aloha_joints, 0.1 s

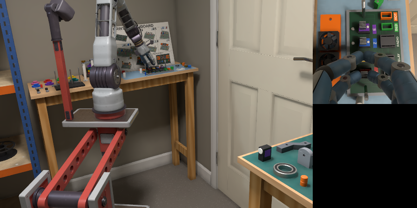R joints 6 13 119 -35 37 166, 814 -136 897, 23 -37 -90, -83 -56 2, 0, tips 18 -8 146, 18 5 146, -18 11 146, -18 -14 146. Torso joints 262. Base. Camera -1076 -506 1272, 93 17 -32, 16 -98 -6
[0.100, 0.228, 2.078, -0.606, 0.642, 2.900, 0.00, 0.018, -0.008, 0.146, 0.018, 0.005, 0.146, -0.018, 0.011, 0.146, -0.018, -0.014, 0.146, 0.262, 0.000, 0.000, 0.000]

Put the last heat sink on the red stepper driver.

[0.100, 0.230, 2.079, -0.608, 0.640, 2.903, 0.07, 0.018, -0.015, 0.146, 0.018, 0.014, 0.146, -0.018, 0.013, 0.146, -0.018, -0.015, 0.146, 0.262, 0.000, 0.000, 0.000]
